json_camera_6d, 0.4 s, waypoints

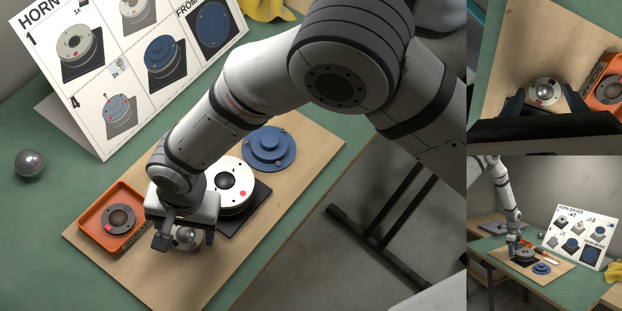R -78 129 1087, -1 54 84, -98 -16 9, 70. Camera 1014, 1 -54 -84
{"arm": {"position": [-0.078, 0.129, 1.087], "rotation": [-0.185, 0.828, -0.529, -0.983, -0.160, 0.093], "gripper": 0.070}}

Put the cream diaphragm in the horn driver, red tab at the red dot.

{"arm": {"position": [-0.078, 0.129, 1.088], "rotation": [-0.185, 0.828, -0.529, -0.983, -0.161, 0.091], "gripper": 0.052}}
